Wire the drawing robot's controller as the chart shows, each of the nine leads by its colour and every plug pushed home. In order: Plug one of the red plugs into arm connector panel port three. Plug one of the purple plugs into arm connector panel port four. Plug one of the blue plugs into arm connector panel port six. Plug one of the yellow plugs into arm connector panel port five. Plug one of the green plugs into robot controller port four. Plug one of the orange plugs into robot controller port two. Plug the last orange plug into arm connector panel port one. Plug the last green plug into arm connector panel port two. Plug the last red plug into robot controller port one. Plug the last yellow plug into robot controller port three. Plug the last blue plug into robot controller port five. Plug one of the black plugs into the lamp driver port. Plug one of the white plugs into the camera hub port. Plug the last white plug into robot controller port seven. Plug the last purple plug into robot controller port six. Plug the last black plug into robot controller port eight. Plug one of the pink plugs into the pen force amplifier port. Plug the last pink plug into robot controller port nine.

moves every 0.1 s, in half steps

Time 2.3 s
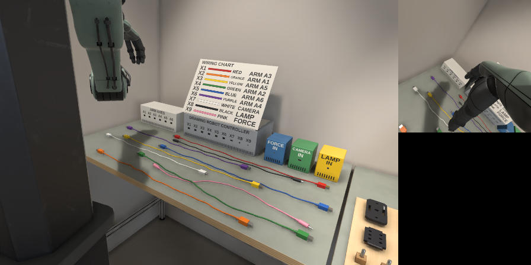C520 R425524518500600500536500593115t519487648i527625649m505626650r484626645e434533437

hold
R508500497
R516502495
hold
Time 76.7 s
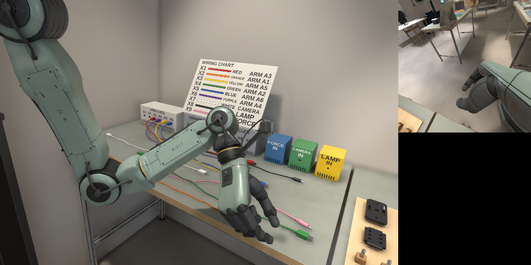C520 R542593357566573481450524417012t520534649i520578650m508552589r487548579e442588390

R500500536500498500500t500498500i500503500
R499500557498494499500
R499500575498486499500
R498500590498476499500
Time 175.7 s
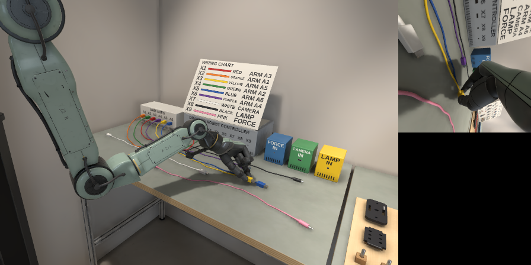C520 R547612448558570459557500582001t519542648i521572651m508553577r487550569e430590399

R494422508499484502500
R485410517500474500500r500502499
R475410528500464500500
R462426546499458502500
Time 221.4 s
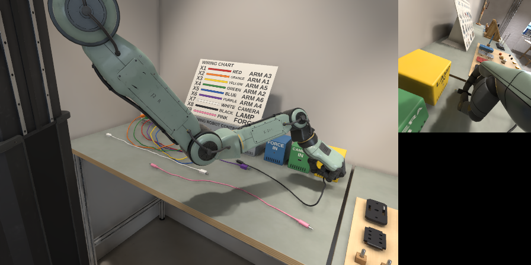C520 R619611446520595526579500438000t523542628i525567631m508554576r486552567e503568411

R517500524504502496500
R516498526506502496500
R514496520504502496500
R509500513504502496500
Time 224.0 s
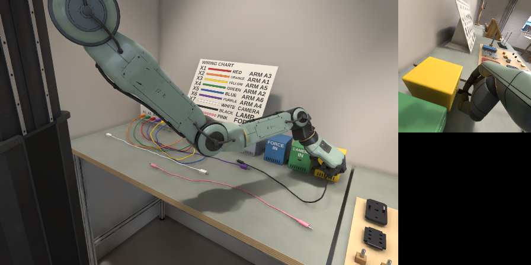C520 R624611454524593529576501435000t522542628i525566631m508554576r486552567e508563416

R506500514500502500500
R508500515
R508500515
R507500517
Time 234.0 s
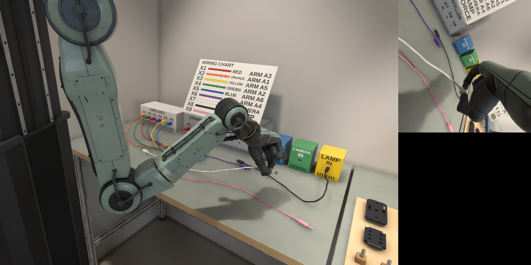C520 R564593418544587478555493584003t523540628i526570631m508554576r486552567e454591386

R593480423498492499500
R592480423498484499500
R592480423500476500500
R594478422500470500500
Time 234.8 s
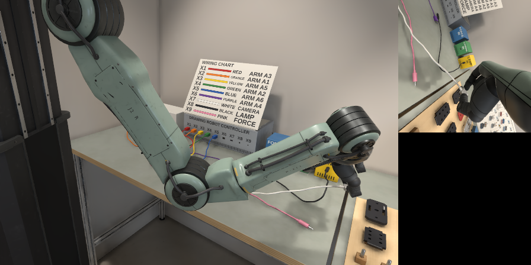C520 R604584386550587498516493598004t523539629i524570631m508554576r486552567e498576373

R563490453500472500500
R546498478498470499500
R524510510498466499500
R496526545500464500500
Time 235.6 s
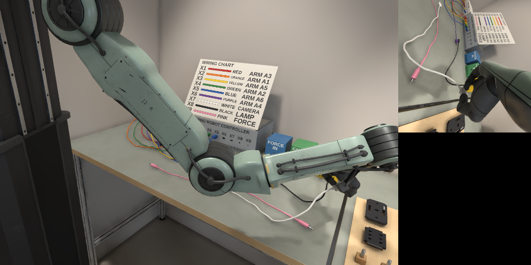C520 R603595405545586523465493593003t523539629i526570631m508554576r486552567e510566374

R453548600500468500500t502518490
R455546600500472500500i501484490
R455548600502478501500t503517491
R468550596502488501500
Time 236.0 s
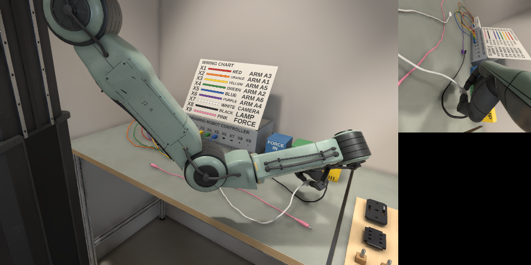C520 R593606428539586531448493585004t523539629i524570631m508554576r486552567e506570384

R485552589502494501500
R508550575
R528548561500500500500
R535542542
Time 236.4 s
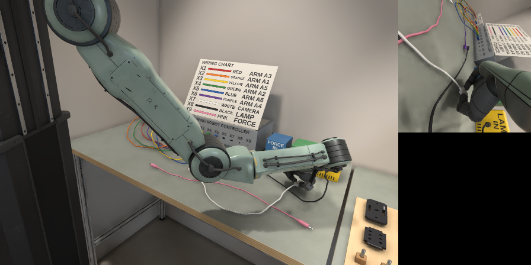C520 R596618444538587532446493584004t524539629i524570631m508554576r486552567e508569391

R534532526
R522516511
R508504502
hold
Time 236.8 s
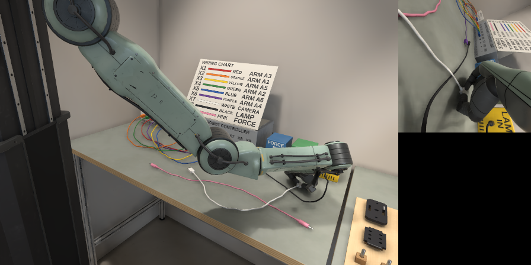C520 R599621447538587532446493584004t524539628i524570631m508554576r486552567e513564393

hold
R502502501
hold
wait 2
Rt501513494i502488494
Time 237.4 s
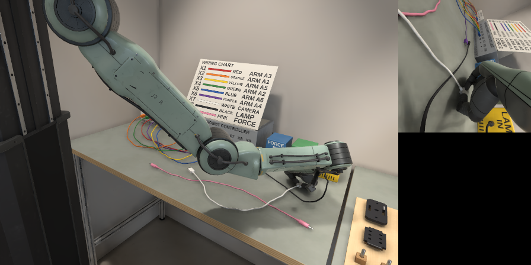C520 R599621447539586532446493584004t524539629i524570631m508554576r486552567e513564393

Rt500504498i500496498
Rt500499500i500501500
hold
Rt500499500i500501500
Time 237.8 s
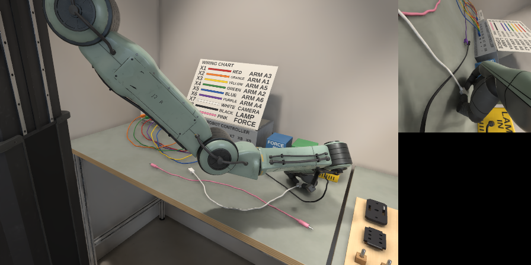C520 R599621447539587532446493584006t523538628i524571631m508554576r486552567e513564393

Rt500499500i500501500
R501500498t501496501i500503500
Rt500492501i499509499m500499504r500498504
Rt500490500i499510499m500499507r500497507
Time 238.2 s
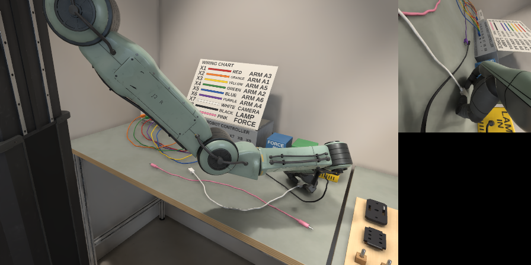C520 R599621447539587532446493584014t523532629i524578630m508554578r486551569e513564393

Rt499491500i499506500m500500507r500497509
Rm500500507r500499507
Rm500499506r500499505
Rt500500499m500499505r500500503
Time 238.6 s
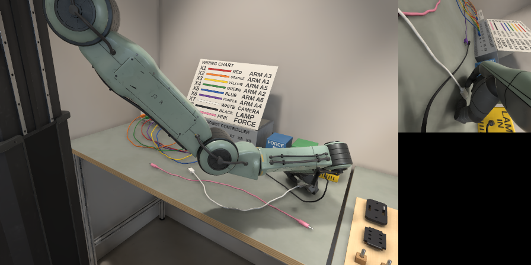C520 R599621447539587532446493584022t522526628i523582631m508553587r486548578e513564393

Rt500501499
Rt500503501r500500501
Rt500504501
Rt500504500
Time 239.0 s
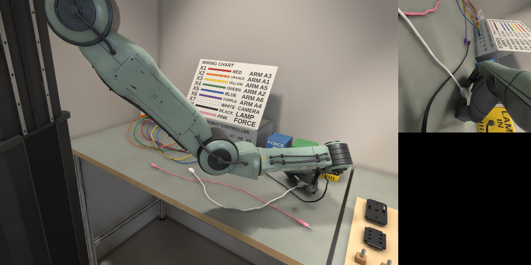C520 R599621447539587532446493584019t522529629i523582631m508552589r486548580e513564393

R500498500t500504500
R501492498502504501500t500502500
R502486496504510504500
R502478496508520506500
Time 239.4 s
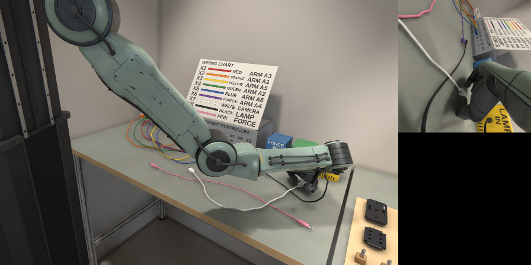C520 R600618446539587532451490587016t522532628i523582631m508552589r486548580e512565393

R501472498512530508500
R498474499514538512500
R500474500518544513500
R500474500520548514500
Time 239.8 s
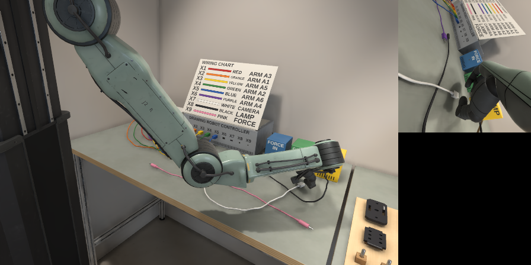C520 R600612446540587530482476595016t522532628i523582631m508552589r486548580e504572391

R498476499519548516500
R497476496517548515500
R497476496518550513500
R495476497518550513500
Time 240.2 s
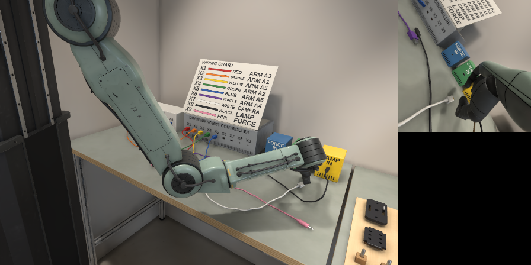C520 R599607445540588526522463590016t522532628i523582631m508552589r486548580e492579390

R491478496520548514500
R491478496520548514500
R492478494518548513500
R493478496516548512500
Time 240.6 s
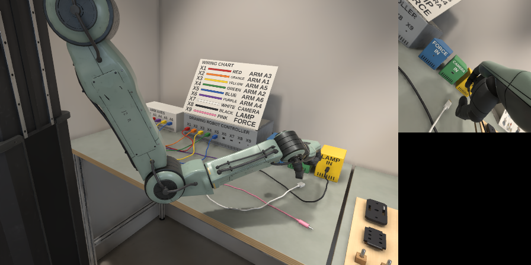C520 R597602444539589524557456570016t522532628i523582631m508552589r486548580e481584390

R493478496517548515500
R491480496518546513500
R490486493516544512500
R490492493515544514500
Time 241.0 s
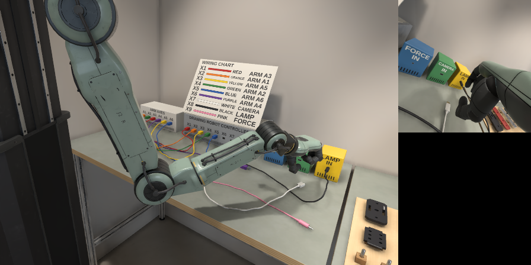C520 R595598442537590523581456539016t522532628i523582631m508552589r486548580e473587391

R487498494515544514500
R487506494515544514500
R487514494515546514500
R487520494515548514500
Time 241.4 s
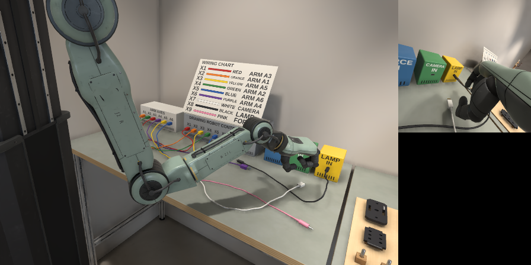C520 R592600441535591522593463503016t522532628i523582631m508552589r486548580e469588393

R489522495517548515500
R489524495517548515500
R491526496516550517500
R492526498518550518500
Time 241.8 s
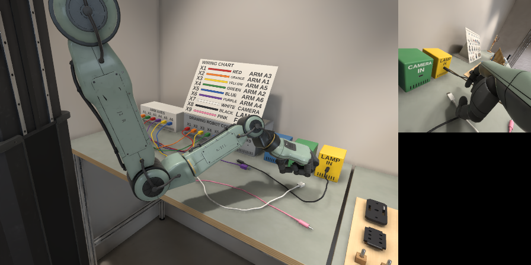C520 R590605439533592522590476463016t522532628i523582631m508552589r486548580e469588396

R494526499518548518500
R494526499516548517500
R496526500516548517500
R497526501516546517500
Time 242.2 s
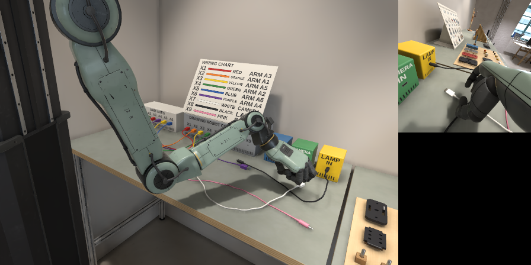C520 R589610439531592524572494431016t522532628i523582631m508552589r486548580e474585401

R499526502514540516500
R499522502510532512500
R500518500507524508500
R500512500504514506500
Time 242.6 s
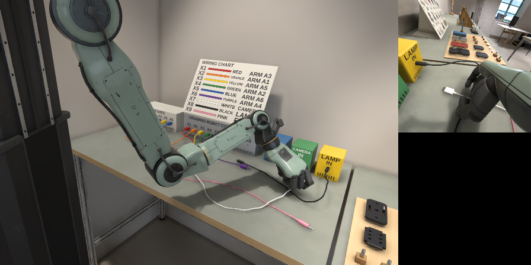C520 R589615440529593524555505416016t522532628i523582631m508552589r486548580e480583406

R500504500
hold
R500500500500500500500
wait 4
R511502505500496500500t500499500i500499500
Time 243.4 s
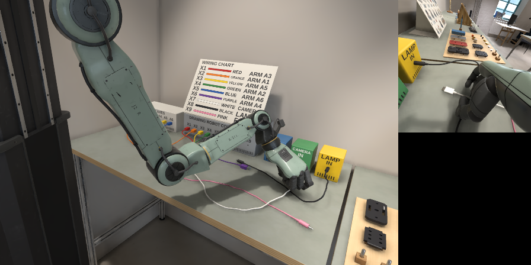C520 R589615440529593524554505416016t522532628i523581631m508552589r486548580e481582406

R522508513502492501500t500502500i500497499m500500499r500500499
R532512520502490501500t500501500i500499500m500500501r500500501
R538514523501490498500i500498500r500500501
R527520518501494498500t500503499i500496499m500500498r500500498
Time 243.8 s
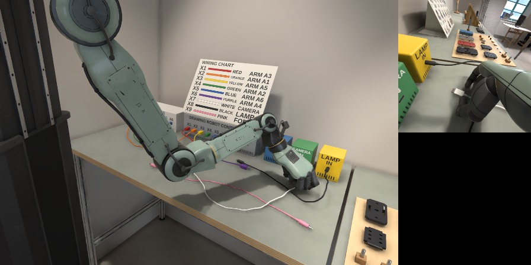C520 R596619444527593527560506420014t522533628i523579630m508552590r486548580e485580408

R513522509500496500500t500501500i500499500m500501500r500500499
R503520504t500499500i500501500m500500501
R500516500t500499501r500500501
R498510499r500500501
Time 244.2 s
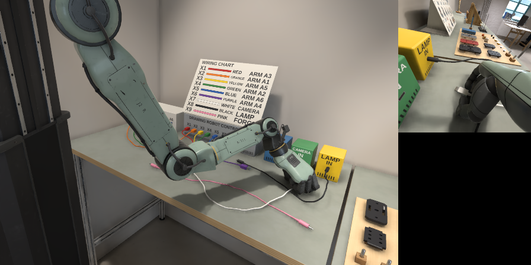C520 R597622445526593527561506421013t522533629i524578629m508552590r486548579e486579409

hold
Ri499502501
Rt500502499i500500501
Rt500505500i500497501
Rt500505500
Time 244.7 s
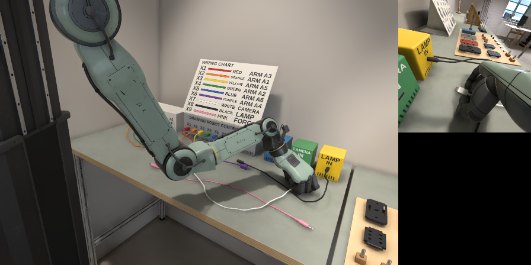C520 R597622445527593527561505421009t522537629i524577630m508552590r486548580e486579409

Ri500496501
Ri500496501
Rt500501500i500496501
Rt500502500i501496501
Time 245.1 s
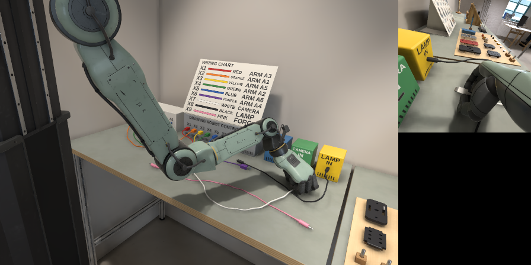C520 R597622445527593527561505421005t522539629i524573631m508552590r486548580e486579408

Rt500498500i500499500
Rt501504497i501495497m500500498r500500498
Rt502512494i502489494m500499496r500500496
Rt502517491i503485492
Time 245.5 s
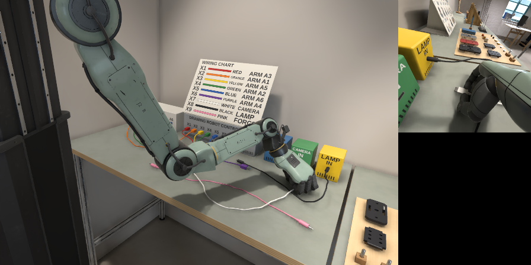C520 R597622445527593527561505421002t523540627i525571629m508552587r486548577e486579408

Rt501515493m500500496r500500496
Rt501516493i502484492m500500496r500500497
Rm500500496r500500497
Rt502516492m500500496r500501497
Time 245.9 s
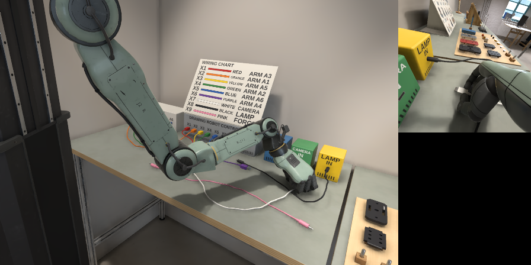C520 R597622445527593527561505421002t523540628i524571630m508552582r487548573e486579408

R500502500m500500496r500501497
R500490500500498500500
R499474502501494498500m500501497r500501497
R496456504499490497500t501512494i503487493m500501497
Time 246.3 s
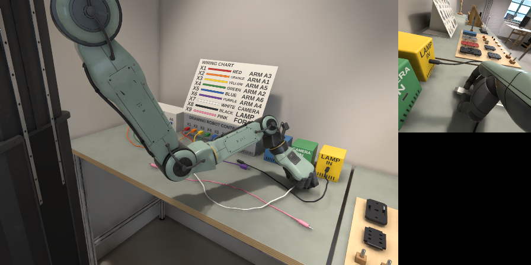C520 R597618445526592528563505423002t523540628i524571630m508553578r486550569e486579408

R493444510496486498500t501508497i502491496m500501497r500501497
R491446522496480496500t500506498i501493497m500501498r500501498
R489458535496478496500t500506497r500502499
R490482542496480496500t500508496i501491495m500501500
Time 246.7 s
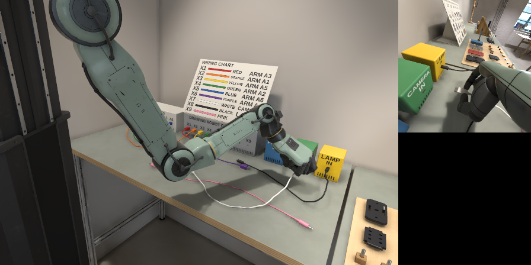C520 R595608451525593528574500433003t522540628i524571630m508554575r486552567e485580409

R496500545497482496500t501506497i502493496
R501514538499486497500
R506516528499492497500
R506510514t501508497i501491496
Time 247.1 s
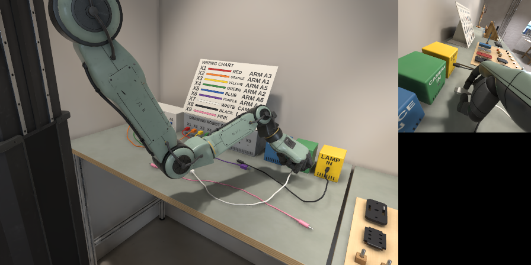C520 R595611459524593529580498439003t523540628i525571630m508554575r486552567e485579411

Ri501492496
Rt500506498i500493497
Ri501493496
hold
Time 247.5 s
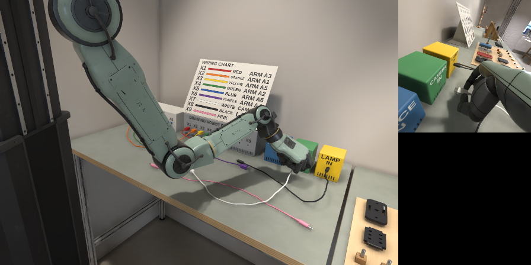C520 R595611459525592529580498439004t522540628i524571630m508554575r486552567e485579411

R500502500
hold
hold
hold
R504500506
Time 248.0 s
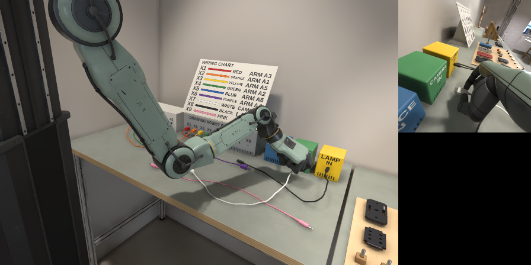C520 R595611459525592529580498439004t522540628i524571630m508554575r486552567e485579411

R507500512
R512498517499502497500
R515498523499504497500
R516500526501504498500
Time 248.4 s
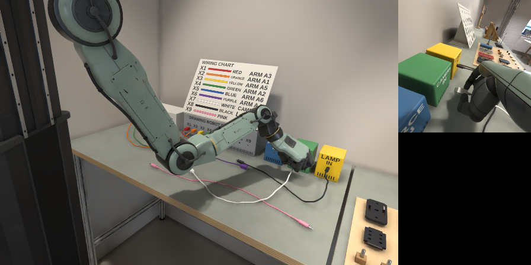C520 R598611463526592528579497438004t522540628i524571630m508554575r486552567e487577414

R517500524501504498500
R514498520
R508498515499502497500
R504498506
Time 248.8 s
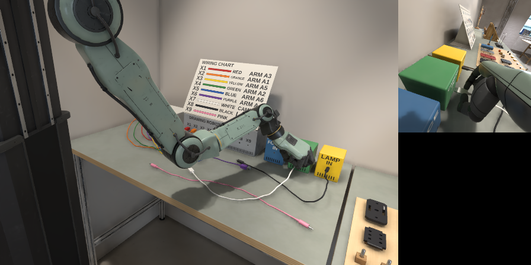C520 R601611467528592528577496436004t522540628i524571630m508554575r486552567e490574417

hold
R500500500
hold
hold
R502500501503500499500
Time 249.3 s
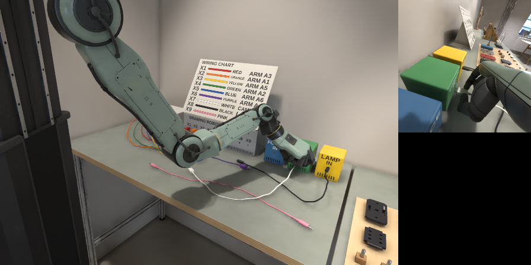C520 R601611467528592527577495436004t522540628i524571630m508554575r486552567e490574418

R504502504505500498500
R504502504
R504500504
R504498506
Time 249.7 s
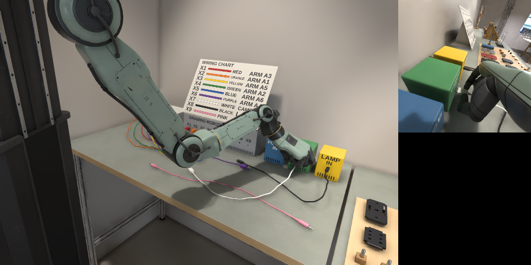C520 R602611468529591530577496436004t522540628i524571630m508554575r486552567e491574418

R503498508500502500500
Rt502508497i502491495
R502500505t502510496i502489494
Rt503512495i503487493
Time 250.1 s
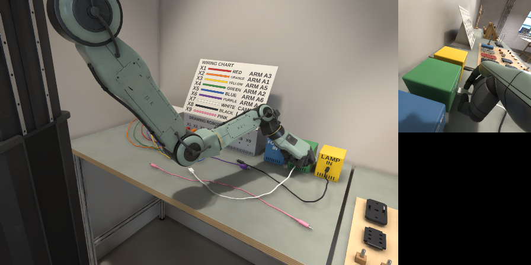C520 R602611469529591529576496435003t522540628i524571630m508554575r486552567e491573418

Rt503513494i503486492
Rt503515494i503484491
Rt503515493i502483490
Rt503516493i500482489
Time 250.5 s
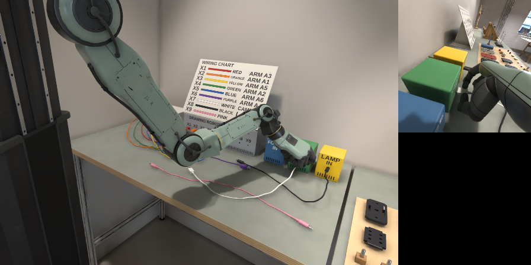C520 R602611469529591529576496435002t522541628i528571630m508554575r486552567e491573418

R502500505
hold
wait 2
R504500506
hold
